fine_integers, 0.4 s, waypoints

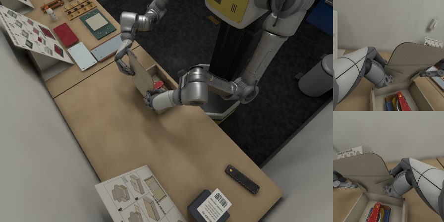R 613 -67 973, 7 79 -61, 100 -5 5, 2, tips 16 35 133, 28 52 135, 7 54 134, -11 59 130. L 621 76 972, -1 -79 -62, -100 4 -5, 2, tips 16 -33 133, 24 -50 134, 8 -52 135, -11 -60 130. Base. Camera 774 445 1654, -21 -34 -91, -78 62 -5
61324,-6661,97254,-17226,-16722,-8874,218,1605,3466,13293,2826,5195,13456,710,5413,13432,-1111,5868,12953,62115,7571,97199,16304,-17412,8400,218,1573,-3281,13309,2397,-5035,13442,796,-5203,13478,-1125,-5954,13017,0,0,0

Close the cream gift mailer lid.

58968,-6337,96579,-16765,-18164,-10938,0,1154,6113,12244,2139,3950,12837,577,4488,12916,-1113,5942,12954,59873,7577,96572,15763,-18781,10514,0,1174,-6084,12209,2048,-3636,12744,524,-3998,12720,-1126,-5883,12972,-2,46,3
